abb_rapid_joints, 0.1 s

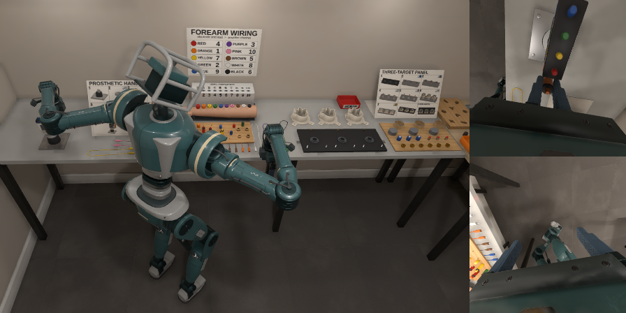R joints 107 91 -100 136 -85 95 -90, 290 -344 1022, 0 0 -100, -71 -70 0, 110. L joints 99 144 -97 85 -96 87 -108, -41 694 939, 1 1 -100, 76 65 1, 19. Torso joints 426. Base. Camera -681 -781 2120, 60 38 -71, 58 -81 6
T_ROB_R: MoveAbsJ [107.0,91.1,-99.9,135.7,-85.2,95.3,-89.8], vmax, fine, tool0;
T_ROB_R: g_MoveTo 110.0;
T_ROB_L: MoveAbsJ [98.5,143.5,-97.4,84.9,-96.4,86.7,-107.8], vmax, fine, tool0;
T_ROB_L: g_MoveTo 19.5;
Set_torso [426.0];
Set_base [0.0,0.0,0.0];

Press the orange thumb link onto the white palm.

T_ROB_R: MoveAbsJ [107.0,91.2,-99.9,135.6,-85.2,95.3,-89.9], vmax, fine, tool0;
T_ROB_L: MoveAbsJ [98.5,143.3,-97.7,84.5,-96.5,86.7,-107.8], vmax, fine, tool0;
T_ROB_L: g_MoveTo 0.0;
Set_base [-0.1,0.1,0.0];
